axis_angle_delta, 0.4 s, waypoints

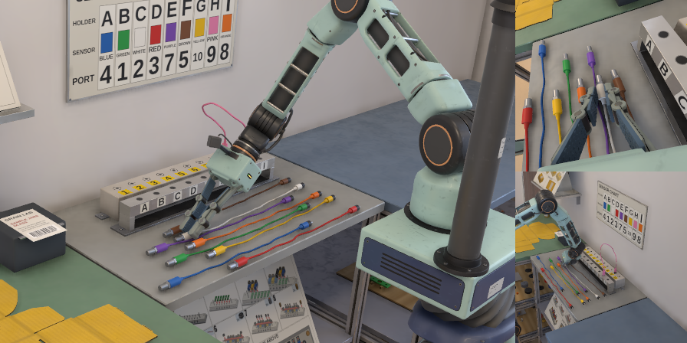R 521 147 27, 3 71 -71, 100 -3 1, 15. Base. Camera -614 1305 855, 59 -70 -39, -74 -67 9

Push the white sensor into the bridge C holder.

position: -0.1 0.1 1.0; rotation: -0.60 -0.55 0.58 9.5; gripper: 0.0
base: 0.0 0.0 0.0
